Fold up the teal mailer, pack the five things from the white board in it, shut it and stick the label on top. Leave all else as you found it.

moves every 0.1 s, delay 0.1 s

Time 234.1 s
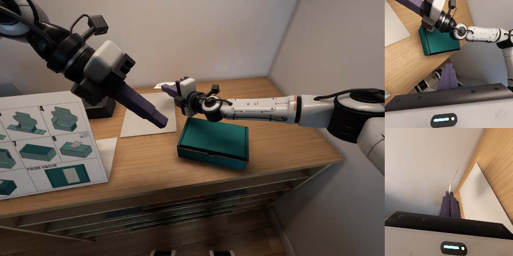C549 R473585383434519572513598486000e580547301 L486563312563578499576439477000e380513271 E500549

R499500500 B493500463
B496500477
R498500500 L499500500 B499500491
R497500500 L498500500
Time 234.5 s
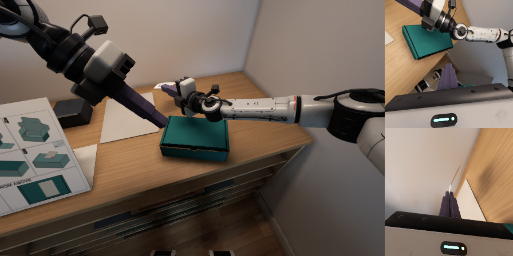C548 R473585383434519572513598486000e580547301 L485563312563578499576439477000e380513271 E500549

hold
hold
hold
hold
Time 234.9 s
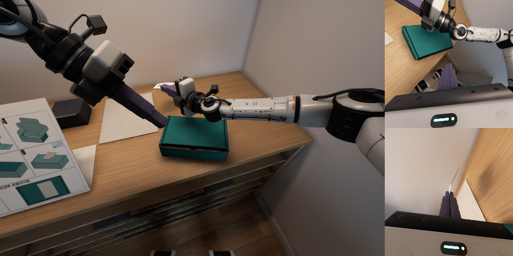C549 R472585383434519572513598486000e580547302 L485563312563578499576439477000e380513270 E500549

R516500478499498502500
R532500456499496504500 L501501503
R539499449499496505500 L506506521500499500500
R537499449498496506500e553510470 L510512540500498500500
